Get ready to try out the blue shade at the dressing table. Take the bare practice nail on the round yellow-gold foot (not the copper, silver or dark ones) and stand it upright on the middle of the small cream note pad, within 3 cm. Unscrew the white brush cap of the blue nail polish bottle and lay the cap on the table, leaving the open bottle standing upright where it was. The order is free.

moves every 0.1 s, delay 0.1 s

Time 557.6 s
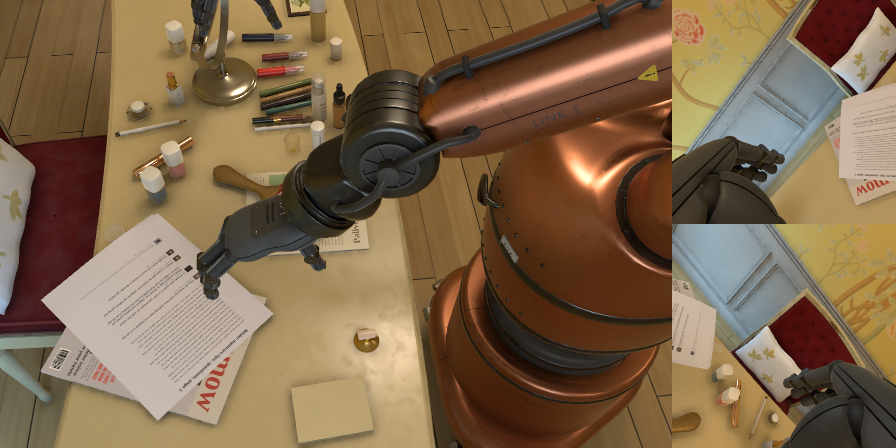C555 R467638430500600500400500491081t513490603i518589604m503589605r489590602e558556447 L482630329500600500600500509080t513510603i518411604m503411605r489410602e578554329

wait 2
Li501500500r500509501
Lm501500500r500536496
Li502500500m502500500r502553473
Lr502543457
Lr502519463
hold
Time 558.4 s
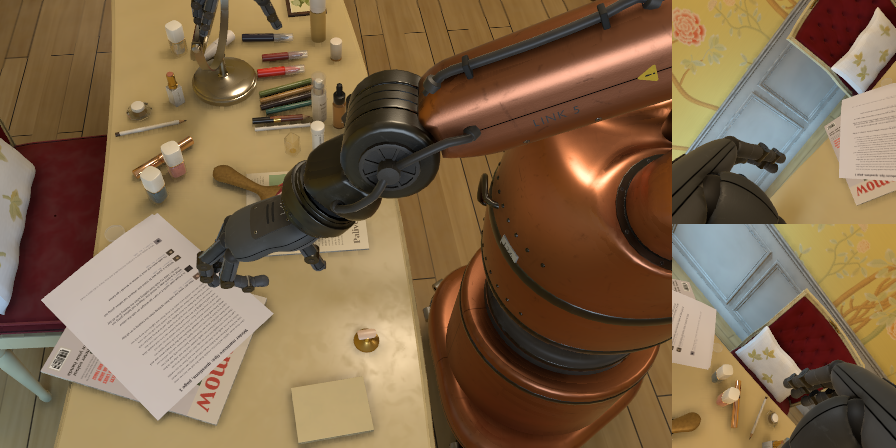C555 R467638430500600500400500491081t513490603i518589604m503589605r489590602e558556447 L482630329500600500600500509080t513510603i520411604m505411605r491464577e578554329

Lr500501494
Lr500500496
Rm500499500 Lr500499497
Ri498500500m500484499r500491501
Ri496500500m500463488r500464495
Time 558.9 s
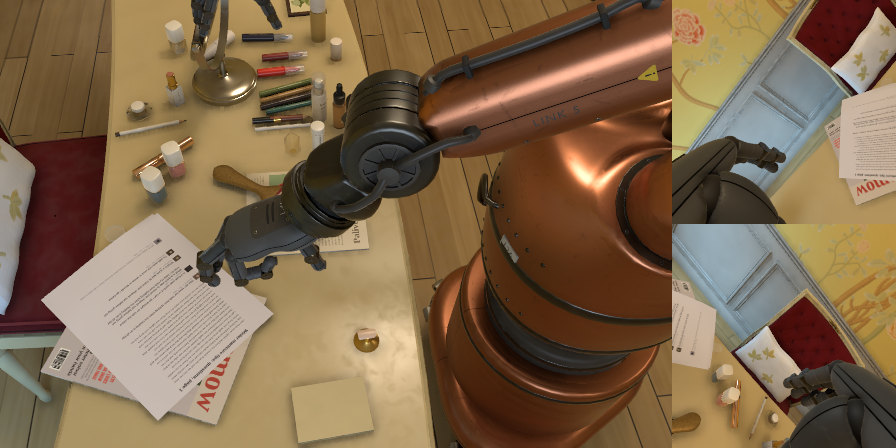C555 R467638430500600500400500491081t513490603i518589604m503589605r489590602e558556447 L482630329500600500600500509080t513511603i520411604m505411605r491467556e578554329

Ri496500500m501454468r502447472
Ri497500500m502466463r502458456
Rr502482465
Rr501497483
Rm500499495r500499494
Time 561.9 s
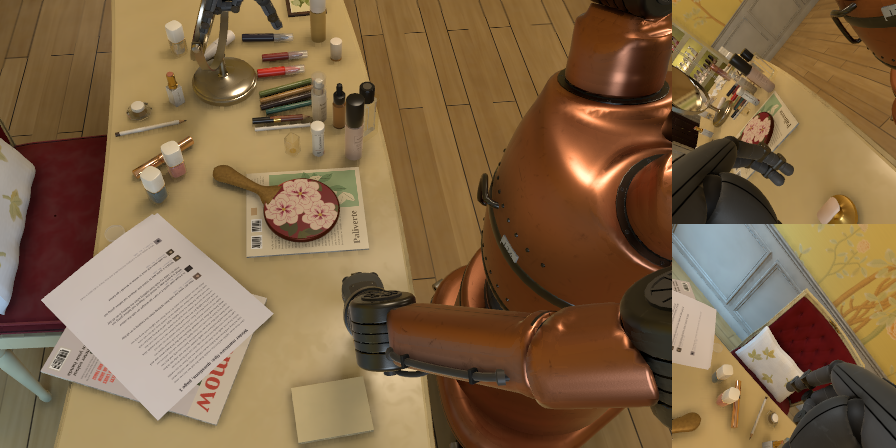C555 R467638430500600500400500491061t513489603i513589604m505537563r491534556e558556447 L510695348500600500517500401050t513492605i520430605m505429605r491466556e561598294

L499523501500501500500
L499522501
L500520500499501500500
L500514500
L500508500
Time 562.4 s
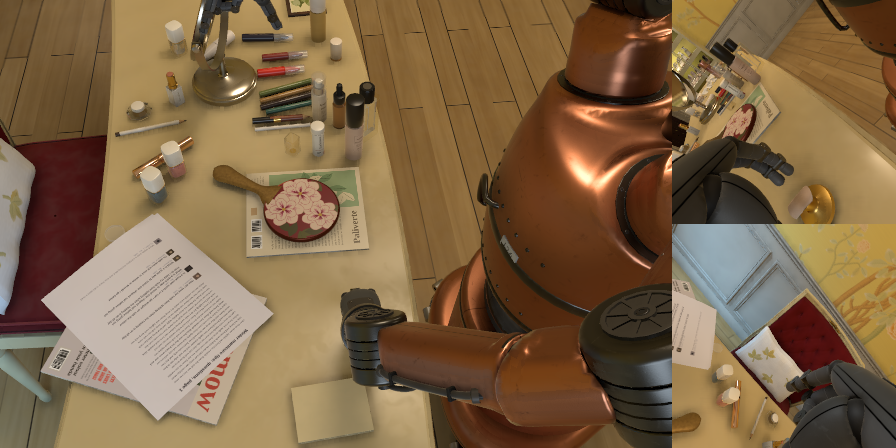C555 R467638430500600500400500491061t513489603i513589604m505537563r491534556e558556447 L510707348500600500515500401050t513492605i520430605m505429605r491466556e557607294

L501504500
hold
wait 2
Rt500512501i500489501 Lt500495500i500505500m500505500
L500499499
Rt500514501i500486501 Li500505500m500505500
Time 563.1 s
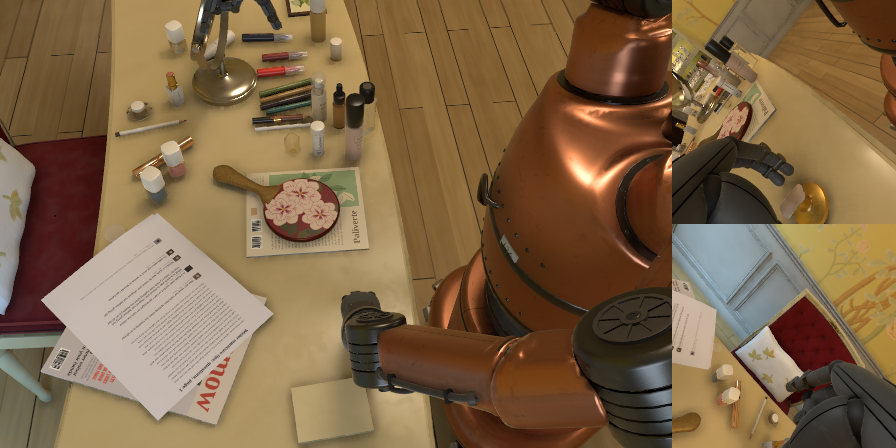C555 R467638430500600500400500491056t513492604i513585605m505537563r491534556e558556447 L510708348500600500515500401048t513491605i520431605m505430605r491466556e557609294

Rt500506500i500494500 Lt500496500i500505500m500505500
Rt500505500i500495500 Lt500496500i500505500m500505500
Rt500502500i500499500 Lt500496500i500505500m500505500
Rt500507500i500494500m500500499r500500499 Lt500496500i500505500m500505500
Rt500501500i500498500r501500500 Lt500495500i500505500m500505500
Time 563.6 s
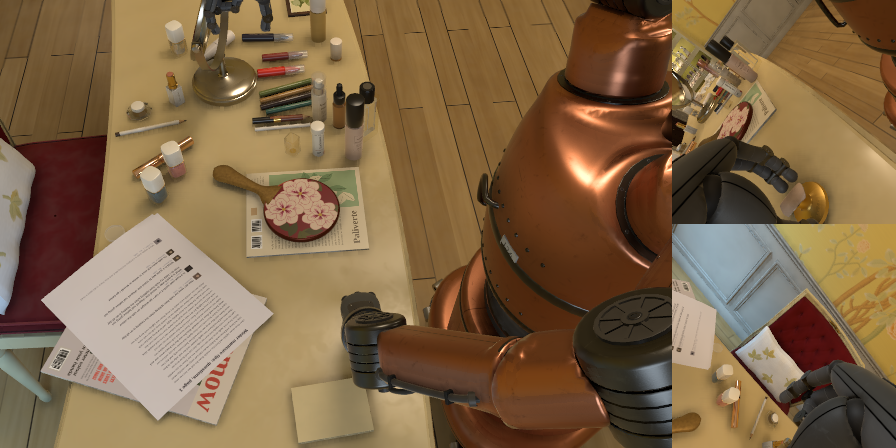C555 R467638430500600500400500491036t513506605i513572605m505537563r491534556e558556447 L510708348500600500515500401033t513484605i520439605m505439605r491466556e557608294

Rt500506500i500492500m500500499r500500499 Lt500495500i500505500m500505500
Rt500499500i500501500m500500501r500500501 Lt500495500i500505500m500505500
Rm500500501 Lt500495500i500506500m500505500
Lt500495500i500506500m500505500
Lt500495500i500506500m500505500
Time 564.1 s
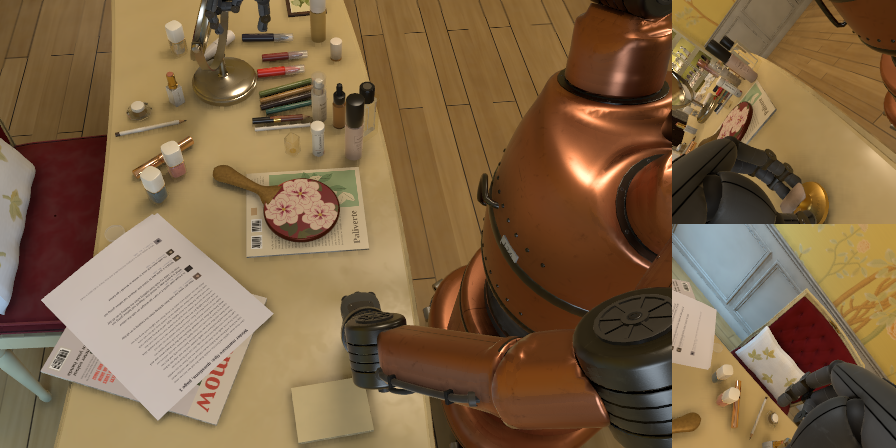C555 R467638430500600500400500491031t513509605i513569605m505537562r492534556e558556447 L510708348500600500515500401018t513477605i520447606m505446605r491466556e557608294

Lt500494500i500506500m500506500
Lt499494500i500506500m500506500
Lt500499499i500501499m500506499
Lt500495498i499504498m500502499
Lt501489497i498506498m500503498r500500498
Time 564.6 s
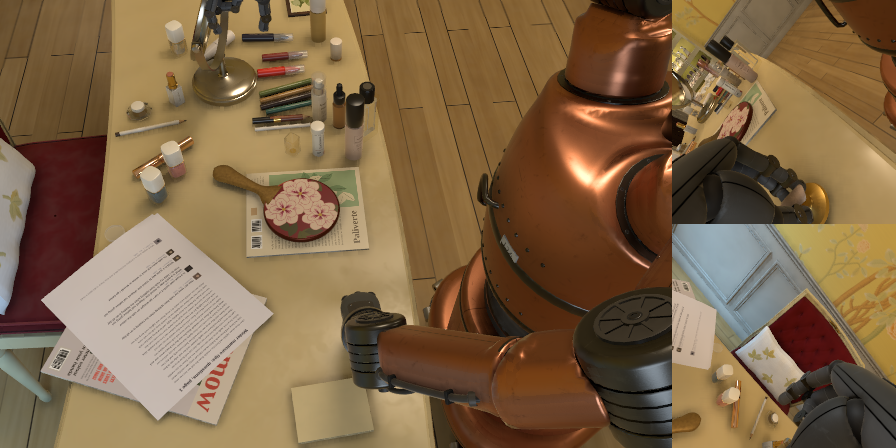C555 R467638430500600500400500491033t513508605i513570605m505537563r492534556e558556447 L510708348500600500515500401008t512473605i521453606m505454606r491466556e557608294

Lt502484495i498508497m500504497
Lt502487497i499507498m500504498r500500497
L500496501
L500490500r500500498
R497502499500501500500 L499482497500497500500i498508497r500500498
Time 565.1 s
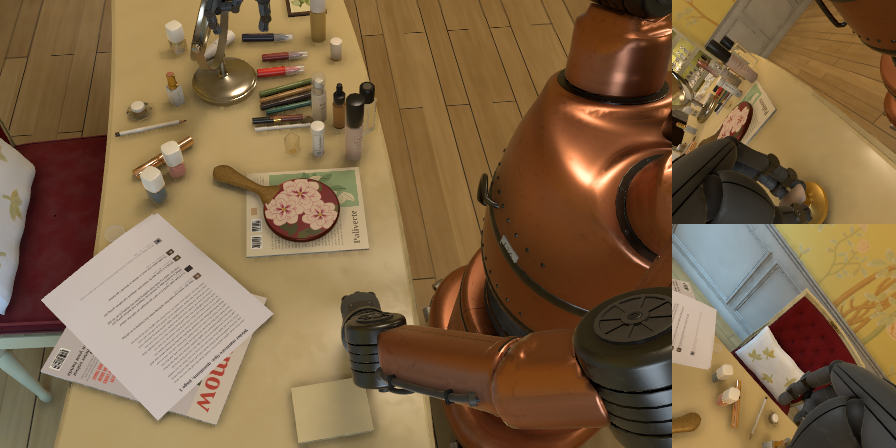C555 R467638430500600500400500491033t513508605i513570605m505537563r492534556e558556447 L510708348500600500515500401006t512472605i521453606m506454605r491466553e557608294

R491506497499504500500 L496475492501492500500
R482514493497509501500 L492474485501484500500r500500498
R472524490496514501500 L489480478500475500500
R465530487495517501500 L488488474500469500500t502488496r500499498
R461532485494519502500 L487494473500466500500
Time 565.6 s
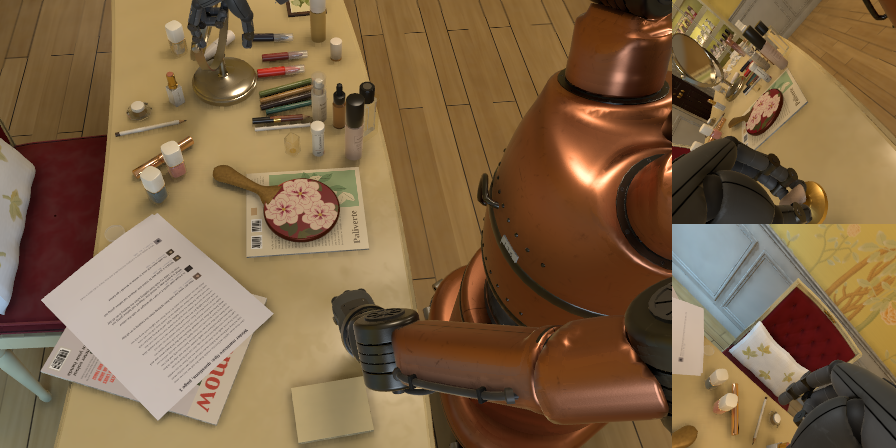C555 R459645427499600496400499504033t513508605i513570605m505537563r492534556e551561440 L506696342500600500538500408005t512472605i521454606m506454605r491466550e563598293

R461533484495519502500 L488498475500465500500
R464535484495518502500 L489501476500466500500t503488496r500499498
R467539486495517502500 L490507477500471500500
R469543489496516502500 L490516479500477500500
R473544491496514502500 L492520484499483500500
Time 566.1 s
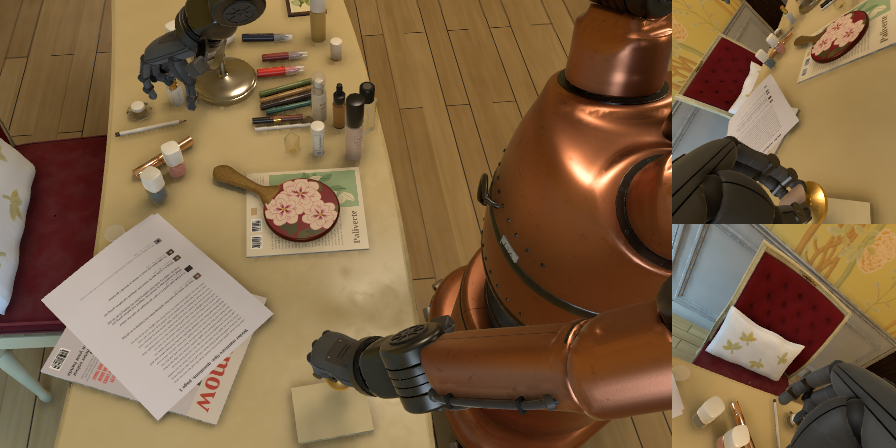C555 R438664419494599487408499538033t513508605i513570605m505537563r492534556e533584422 L500696328500600501586500448005t513471605i521453606m506454605r491464547e565592294

R476543491496512502500 L495519491499491500500
R481537493497509501500 L498515496500496500500t503486495i497509497m499505497
R487525495498506501500 L500510499
R493513497499504501500 L501505500
R497505499
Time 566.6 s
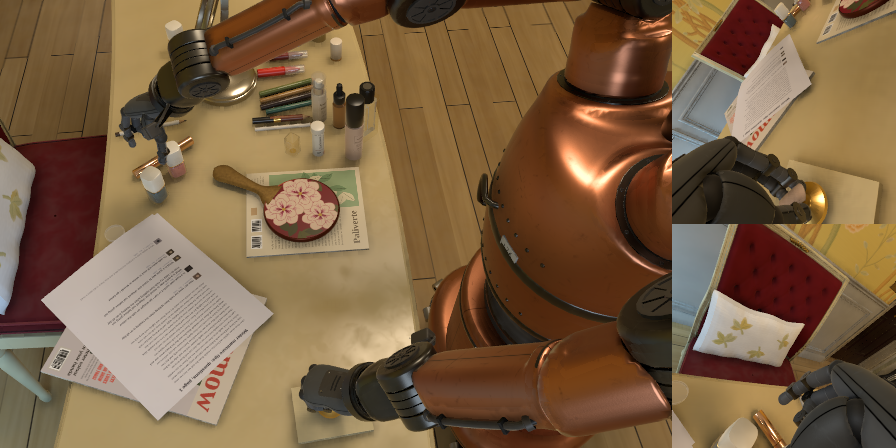C555 R426685414489598483417501556033t513508605i513570605m505537563r492534556e524612417 L497706323501600501593500464005t513471605i521453606m505454605r491464547e562598294

hold
hold
hold
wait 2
R501498500
hold
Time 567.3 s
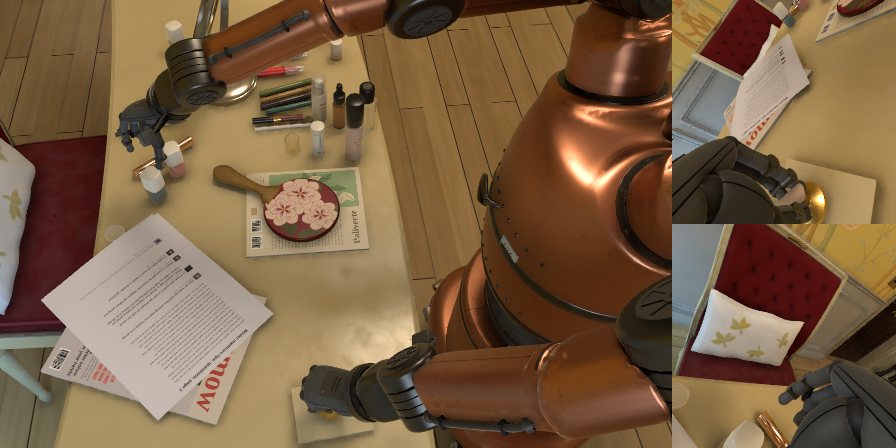C555 R425686414488598483418500557033t513508605i513570605m505537563r492534556e524615417 L497706323500600500593500464005t513471605i521453606m505454605r491464547e562599294

hold
hold
R500506501500499500500 L500500500t503490497i498507497m500503499
R500512501 Lt501497499i499503499m500501499
R500519500500499500500 Lt500501500i500499500m500499500
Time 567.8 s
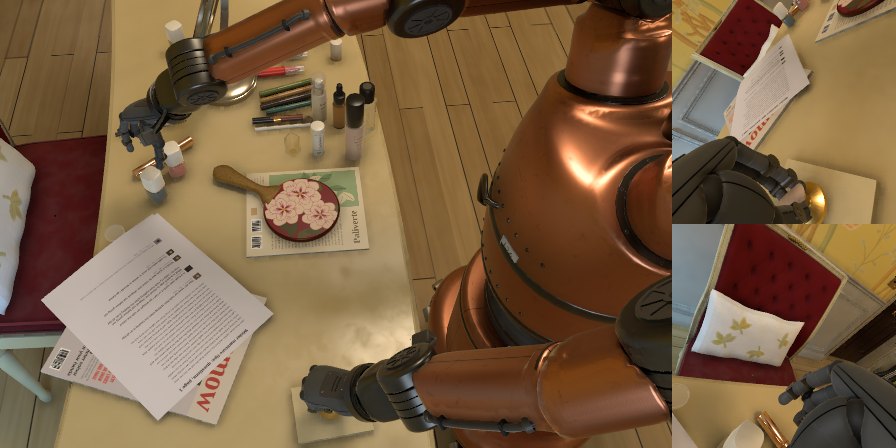C555 R425687414489598483418500557033t513508605i513570605m505537563r492534556e524615417 L497706323500600500593500464005t513471605i520453606m505454605r491464547e562599294

R500524499500498500500 L500498500t500503500i500497500m500497500
R500525500 L500493499t500505500i500495500m500495500
R500521500 L501486499t500516499i501481499m500483500r500501504
R501514500 L501474500t500520500i499479499m500477500
R501508501 L500463500t500514500i499484499m500482500r500501505
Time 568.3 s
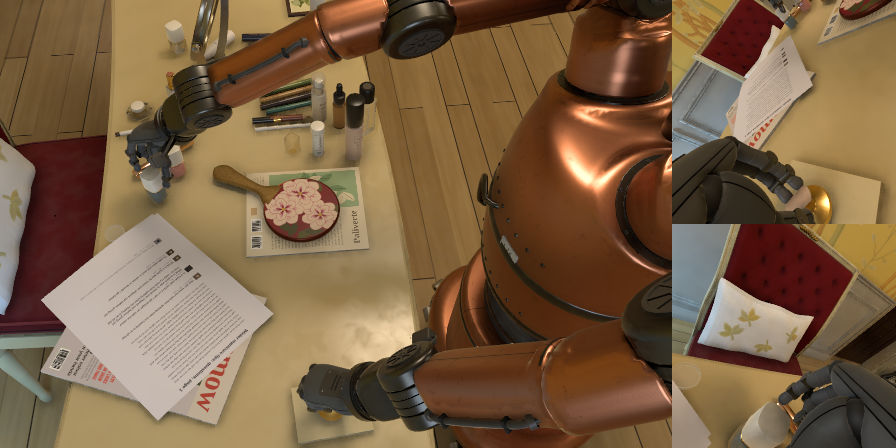C555 R425699414489598483417500555033t513508605i513570605m505537563r492534556e523625418 L497703323500600500593500464021t513479605i521445606m505446605r491465548e563596294

R500503500 L500458501t500506500m500492500r500501504
L500460501r500501504
L500470500
L501480500
L501490500
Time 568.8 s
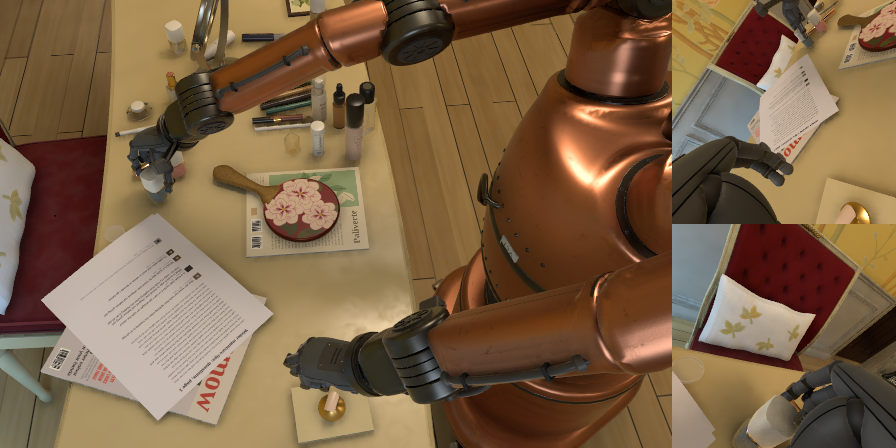C555 R425701414489598483417500555033t513508605i513570605m505537563r492534556e523627418 L497683323500600500593500464050t512492605i520429605m505429605r491466555e569580300

hold
hold
hold
hold
Re502502494 Le500500500
hold
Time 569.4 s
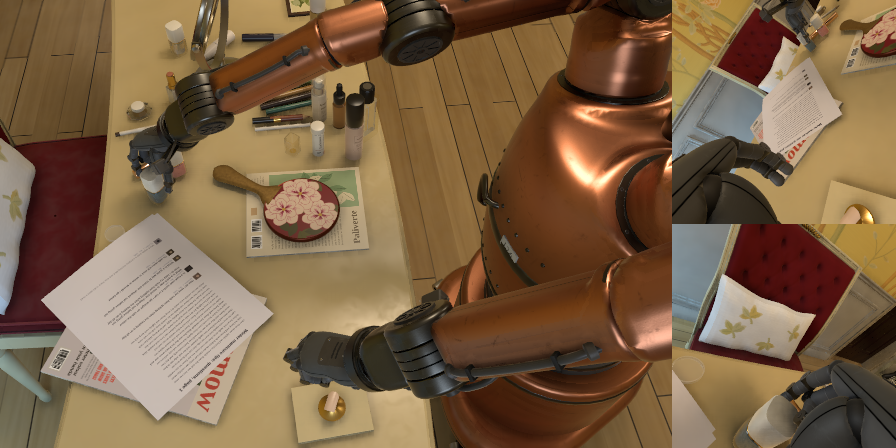C555 R425701414489598483417500555033t513508605i513570605m505537563r492534556e523627418 L497681323500600500593500464050t512492605i520429605m505429605r491466555e570578301

Re502504494
Re503505493
hold
Rt500505500i500495500e503505494 Lt500505500i500495500m500495500
hold
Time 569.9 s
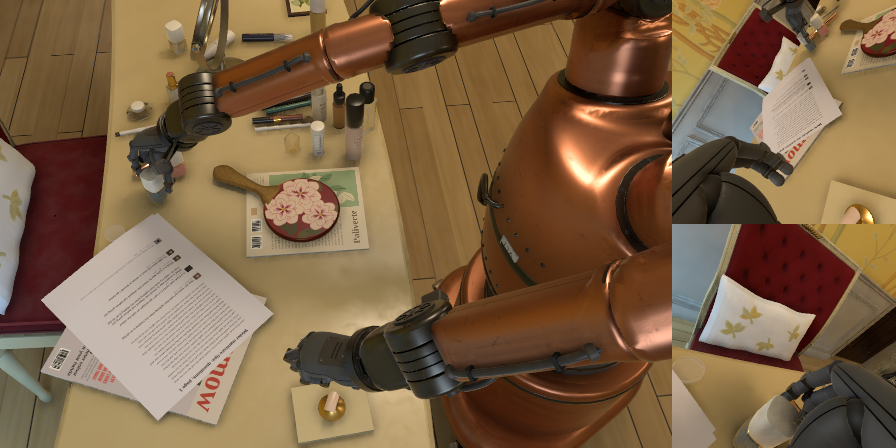C555 R425701414489598483417500555032t513508605i513570605m505537563r492534556e524629415 L497681323500600500593500464051t512492605i520429605m505429605r491466555e570578300

R500499500i500495500 Li500497500
Rt500504500i500495500
Rt500504500i500495500
Rt500504500i500495500
Rt500504500i500495500
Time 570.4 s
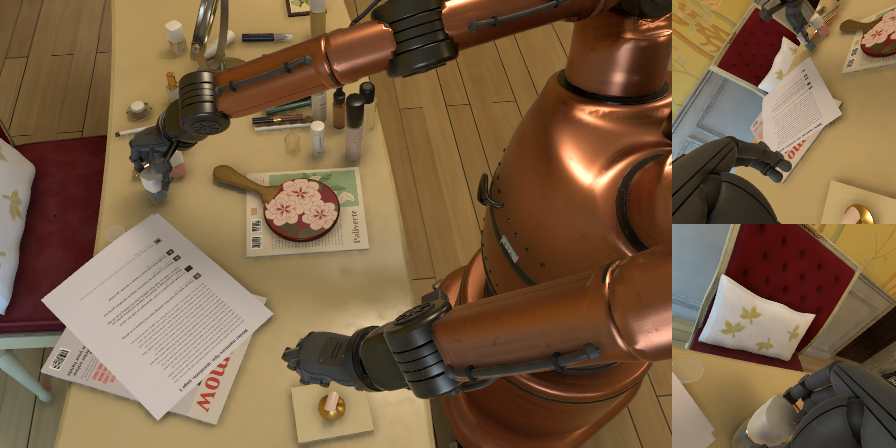C555 R425701414489598483417500555021t513515605i513561605m505537563r492534556e525630414 L497681323500600500593500464060t512497605i520425605m505425605r491466555e570578300

Rt500505500i500495500
Rt500505500i500495500
Rt500505500i500499500
Rt500506498i500493498m500500499r500500499
Rt501513496i502485495m500500497r500500497
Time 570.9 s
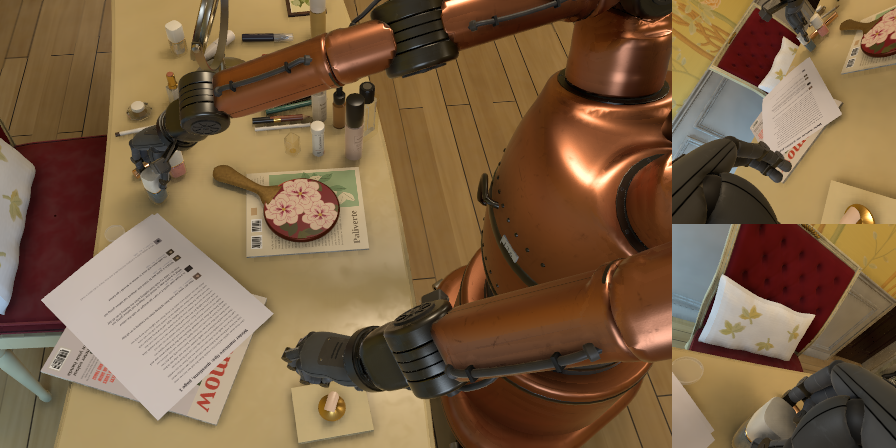C555 R425701414489598483417500555015t513520605i513559606m505537563r492534556e524630414 L497681323500600500593500464060t512497605i520425605m505425605r491466555e570578300

Rt501520494i503477492
Ri503479493m500500497r500500497
Rt502521494m500500497r500500498
Rr500500498
Rm500500497r500500498
R500499499
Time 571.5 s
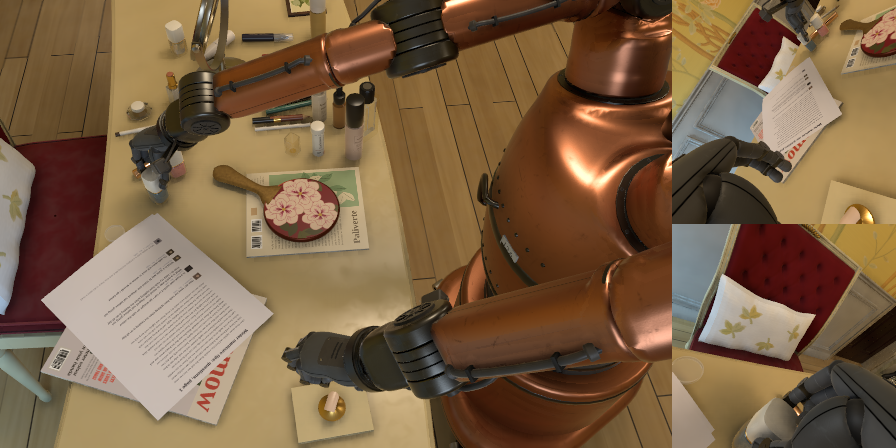C555 R425701414489598483417500555014t513520604i512556605m505537558r492534552e525630414 L497681323500600500593500464060t512497605i520425605m505425605r491466555e570578300

R500497499m500500498r500500498
R502492500m500500498r500500498
R503483500
R505470500
R509462499499500501500m500501498r500501499
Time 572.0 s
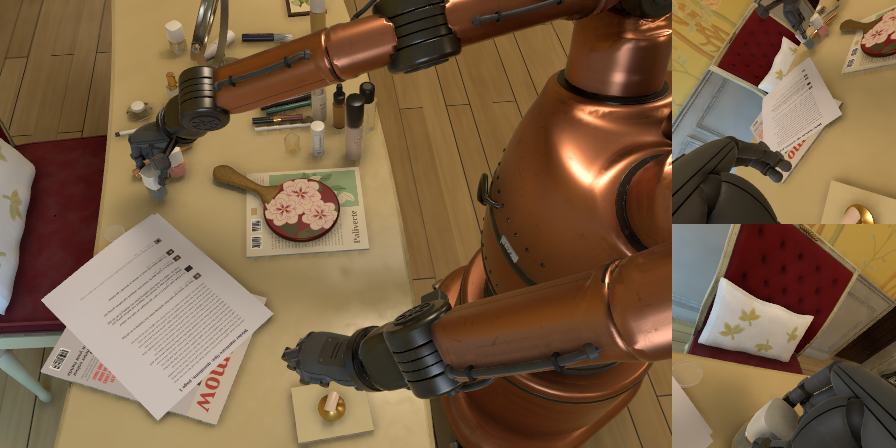C555 R426697414489598483417500555014t513520604i512556605m505537554r492534549e525626412 L497681323500600500593500464060t512497605i520425605m505425605r491466555e570578300

R517461498498500502500
R527466496495500503500
R538475495493500504500
R546483495491500505500r500501499
R553486494490501506500
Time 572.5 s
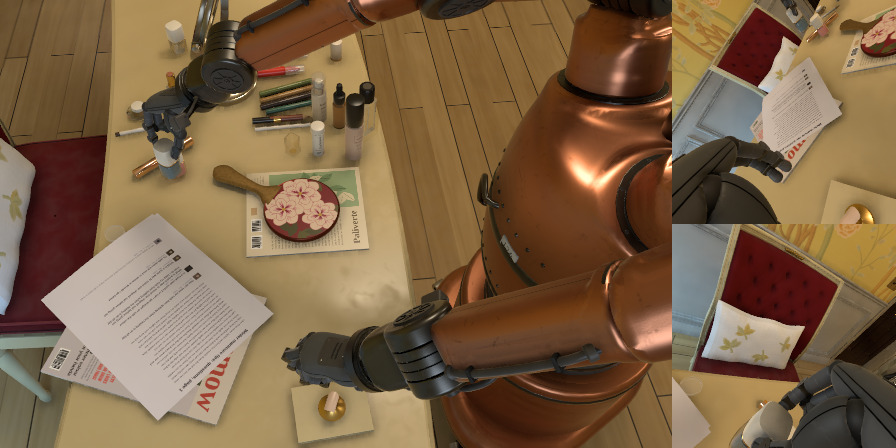C555 R437679412484596476416500555014t513520604i512556605m505538552r492535548e533597406 L497681323501600500593500464060t512497605i520425605m505425605r491466555e570578300

R560486493488501507500
R564485492487500507500
R564485492487500507500
R558486493489503507500
R551488493490508506500
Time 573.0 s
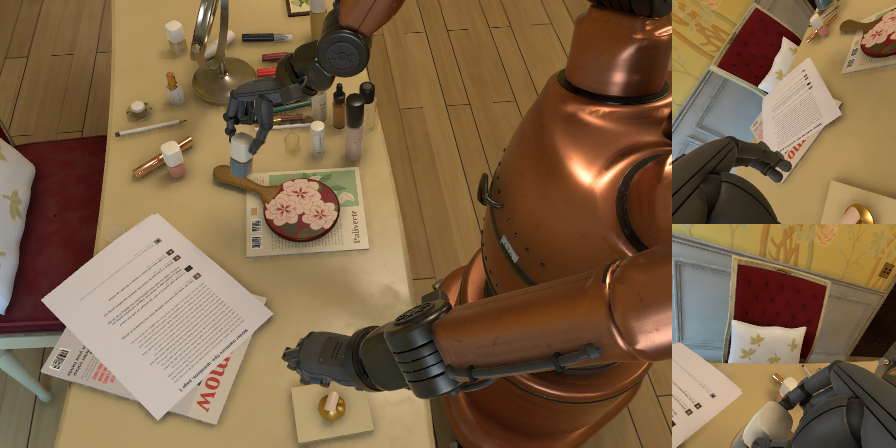C555 R469670406470585456417500556014t513520604i512556605m505538552r492536547e545568423 L497681323500600500593500464060t512497605i520425605m505425605r491466555e570578300

R537492494493517505500
R523496497497528503500e523497457
R513499498499533501500e528504441
R507500497500532500500e527510445
R504499496500531500500e511511468
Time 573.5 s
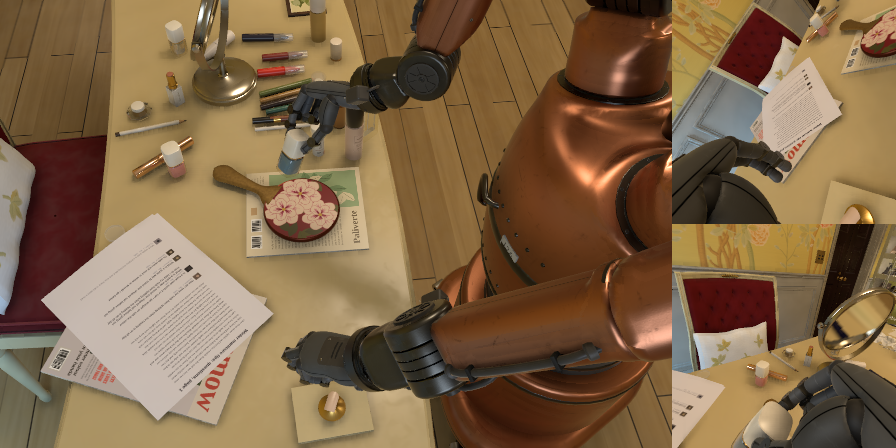C555 R487666404447577464443500582014t513520604i512556605m505538552r492536547e557563411 L497681323500600500593500464060t512497605i520425605m505425605r491466555e570578300

R503499496499534501500e495512486
R504501497500538500500e488517488
R505502496500540499500
R506501495500540500500 L501499501
R505500496500540500500 L501498506505498501500
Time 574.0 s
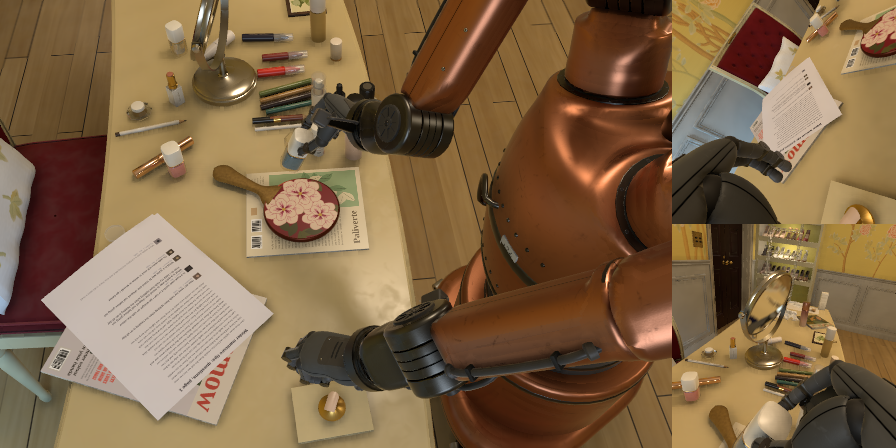C555 R489666403436576505507500600014t513520604i512556605m505538552r492536547e556571400 L497681323500600500593500464060t512497605i520425605m505425605r491466555e570578301

R504500497499540500500 L502498513511496500500
R503500496500540500500 L504498522519493500500
R503500496500539500500 L506496531527491500500
R504500497499539500500e472535508 L507496535531489500500
R504499498498539499500e469535518 L506496536532488501500
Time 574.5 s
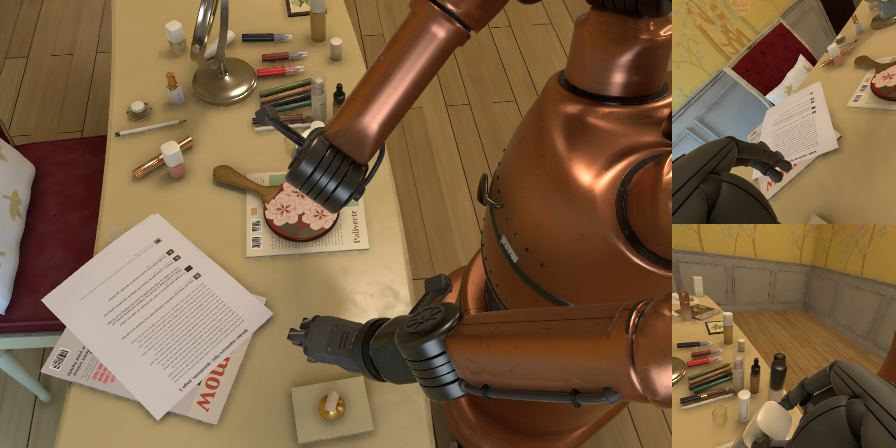C555 R492666402457577548574500567014t513520604i512556605m505538552r492536547e544589396 L499680333500596528596508474060t512497605i520425605m505425605r491466555e575587291

R506499500496540499500e469530526 L506496538533488501500
R508498500494540499500e472522534 L507496538534488501500
R507497501491540499500e475513542 L507497539534488501500
R506498502489540501500e479503549 L507498540533489500500
R503498502488538503500e484496556 L507498540532489500500
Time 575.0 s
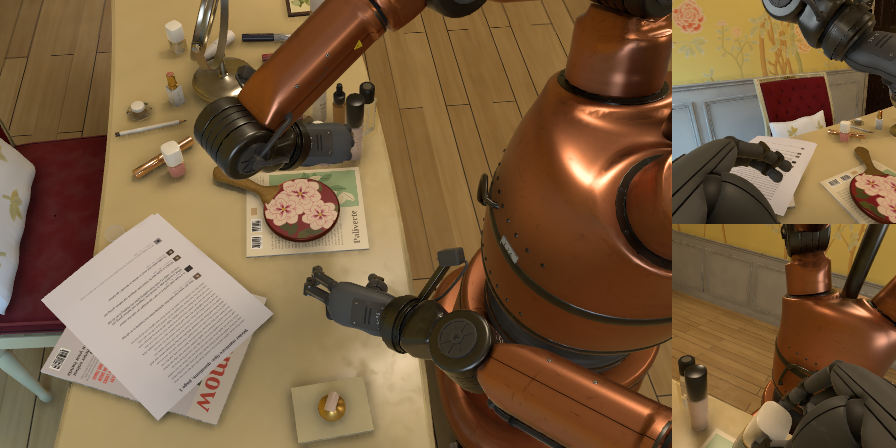C555 R497665401501583556600500498014t513520604i512556605m505538552r492536547e528603412 L503677355487561578599515505060t512497605i520425605m505425605r491466555e589625276

R501498503488538504500t501522493r500501500 L506498540531489501500
R500498503489539506500 L505498540530490501500
R500498502490539508500e501489570 L504498540528490500500
R501498502491538509500e508491573 L500497539520493500500
R502498502492536510500e514492568 L494498538511496501500e491538539
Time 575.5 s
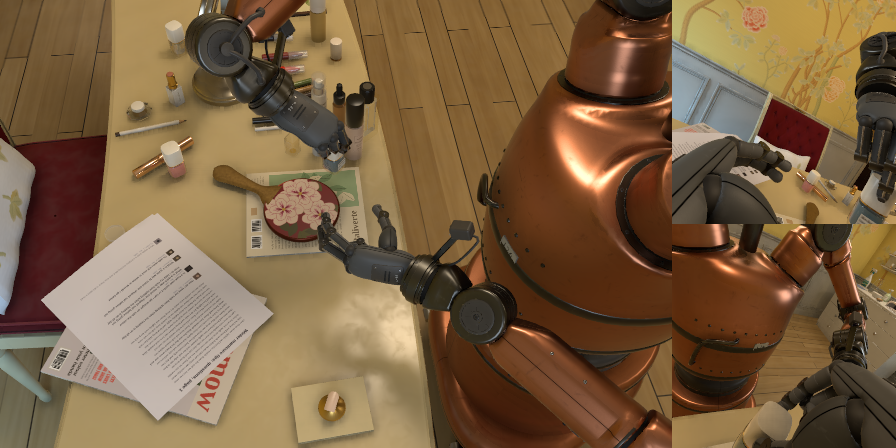C555 R498665401524593527572501431014t512520604i512556605m505538552r492537547e524599446 L505674378469510595595503531060t512497605i520425605m505425605r491466555e602677293

R502498501494529509500e515494552 L490500536505498500500e476517523
R502498500496519506500e512497533 L489501533e468504512
R501499499498509503500 L490501527e469498506
L492500521e475497505
L495500514e483498504
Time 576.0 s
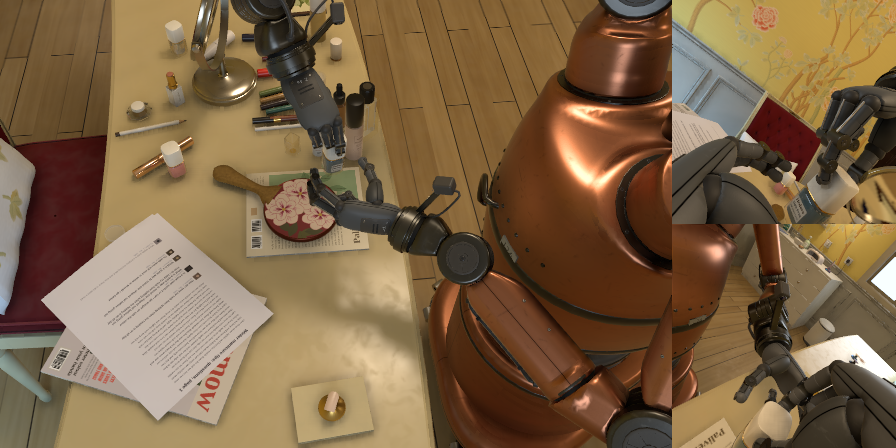C555 R499665401520598508535500406014t512520604i512556605m505538552r492537547e530596469 L500674396465500594594500535060t512497605i520425605m505425605r491466555e590687305

L498500509e491499502
Le496499501
hold
hold
L500499500
hold
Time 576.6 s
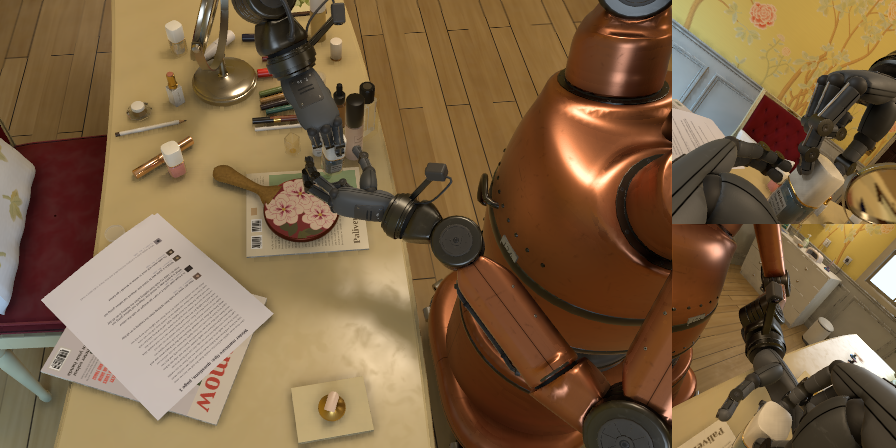C555 R499665401520598507535500406014t512520604i512556605m505538552r492537547e530596469 L499674400465500594594500535060t512497605i520425605m505425605r491466555e585686307

R500500499
hold
hold
hold
R501496501e501502504
R501492500t503521493e502501505
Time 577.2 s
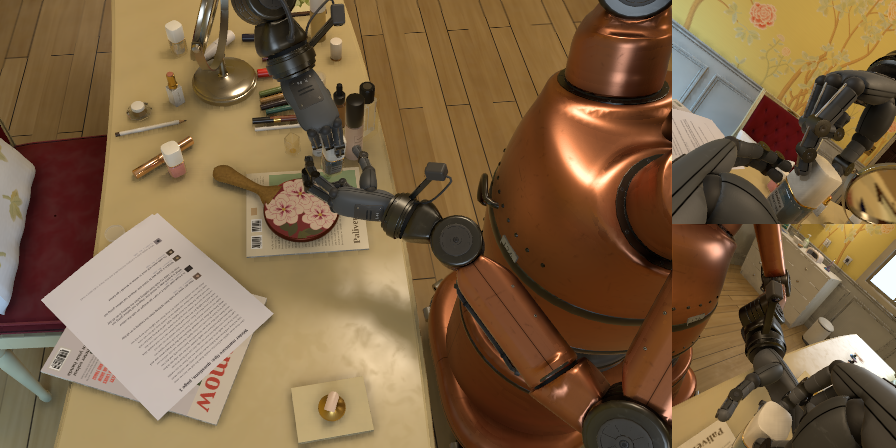C555 R499665401520598508535500406014t512520604i512556605m505538552r492537547e530596469 L499674400465500594594500535060t512497605i520425605m505425605r491466555e585686307

R500493500e501501503
R500495500e500503503
R500497500
hold
hold
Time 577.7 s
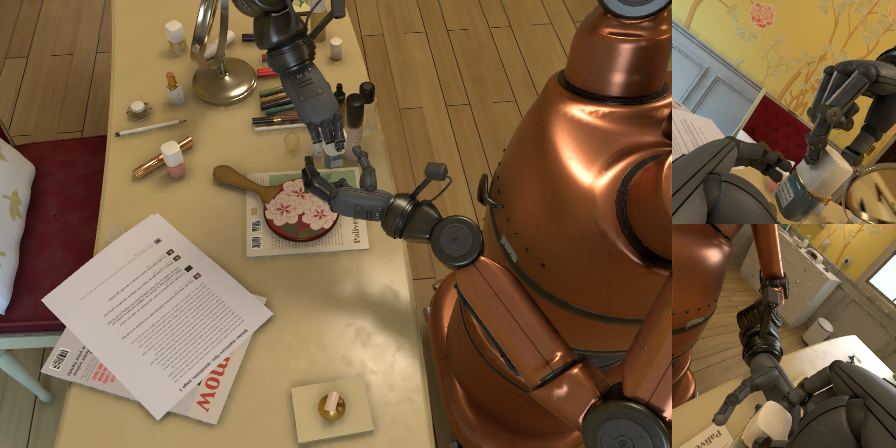C555 R499662401520598507535500406014t512520604i512556605m505538552r492537547e530598470 L499674401465500594594500535060t512497605i520425605m505425605r491466555e585686307

hold
Lt500495500i500505500m500505500
Le498498498
Li500505500m500505500
Lt500496500i500505500m500505500
Lt500496500i500505500m500505500
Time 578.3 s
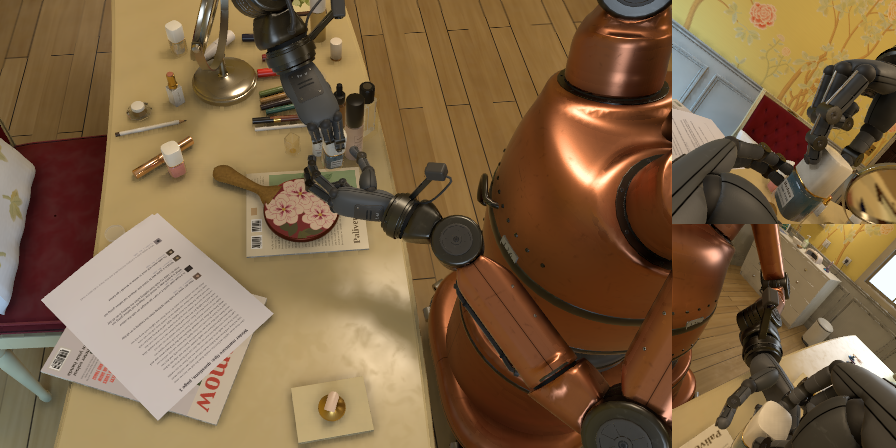C555 R499662401520598507535500406014t512520604i512556605m505538552r492537547e530598470 L499674400465500594594500535050t513493605i520430605m505430605r491466555e585685306

Lt500496500i500505500m500505500
Lt500496500i500505500m500505500
Lt500496500i500505500m500505500
Lt500496500i500505500m500505500
Lt500496500i500505500m500505500
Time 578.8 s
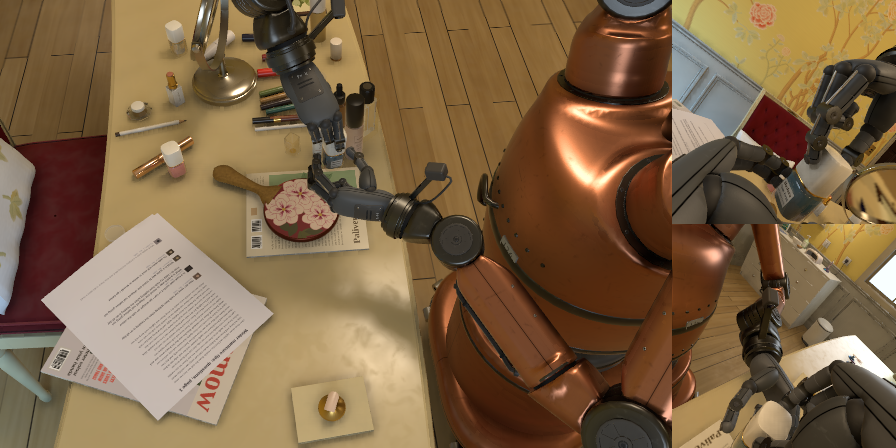C555 R499662401520598507535500406014t512520604i512556605m505538552r492537547e530598470 L499674400465500594594500535036t513487605i520438605m505438605r491466555e585685306

Lt500495500i500505500m500505500
Lt500495500i500505500m500505500
Lt500495500i500506500m500505500
Lt500493499i500503499m500503499
Lt502479494i499509497m500509496r500500498
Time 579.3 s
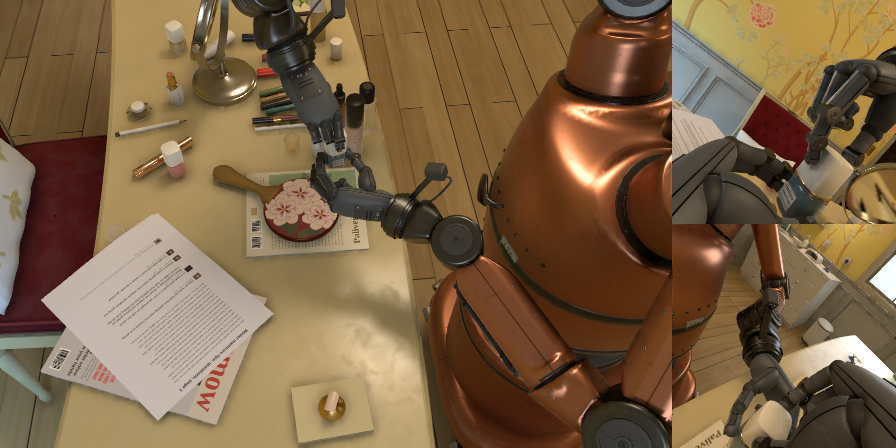C555 R499662401520598508535500406014t513520604i512556605m505538552r492537547e530598470 L499674400465500594594500535026t513483605i520444606m505443606r491466555e585685306

Lt503467487i498515494m499514493
L501500500t504465485i497517494m499516492r500500497e499498498
Lt504465485i497519493m499518492e498496497
L501499500r500500498
Lr500500498
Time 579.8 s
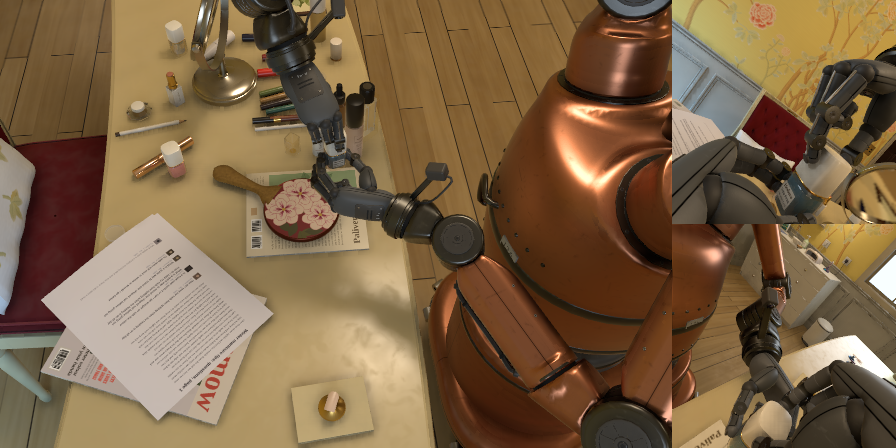C555 R499662401520598507535500406014t513520604i512556605m505538552r492537547e530598470 L499674401465500594594500535023t513480604i519444605m504444605r491466552e584684306

Lr500500498
hold
Lt504465484r500499498
R500500500t501511497i502489497
Rt500499500i500499500e500503502
R501502500t500498500i500502500 Lr500499498
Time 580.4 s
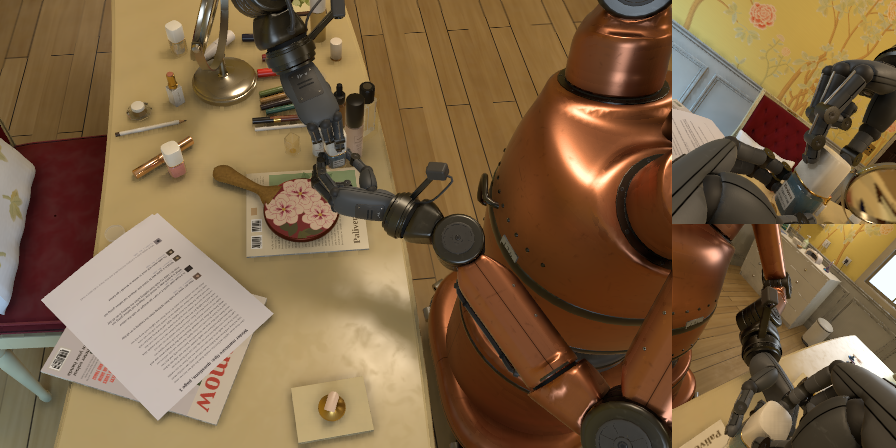C555 R499662401520598507535500406015t513520604i512556605m505538552r492537547e530598470 L499674401465500594594500535023t513480604i519444605m503444605r491465549e584684305

R501504500t500496500i500504500e499508504
R500506500t500493500i500508500m500499502r500499502e499509504
R500505501i500508500m500499506r500499504e499509504
R500503500t500497500i500505500m500499507r500499504e499506502
Ri500501500m500499506r500499505e500502502
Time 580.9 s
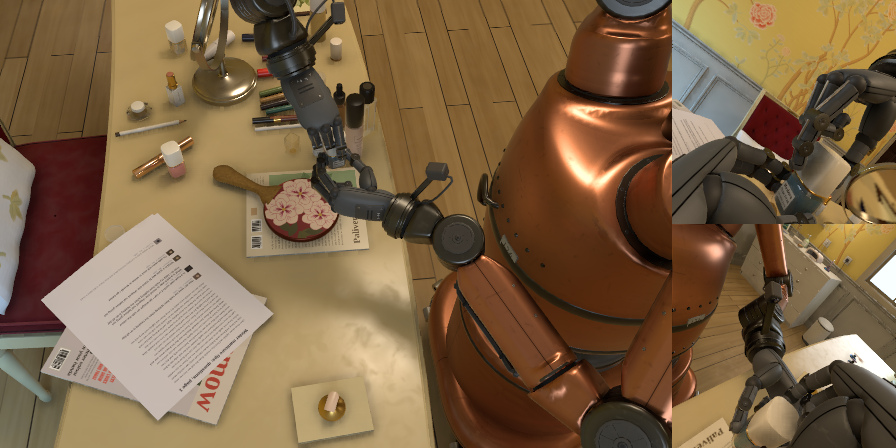C555 R499665401520598507535500406026t513512604i512565605m505537556r492536550e530602472 L499674401465500594594500535023t513480604i519444605m503444605r491465547e584684305

Rt500501500m500500504r500499504
Rr500499504
Rm500501502 L500500500t503465485r500499500
Rt500505500i500495500
Rm500500501e500505503
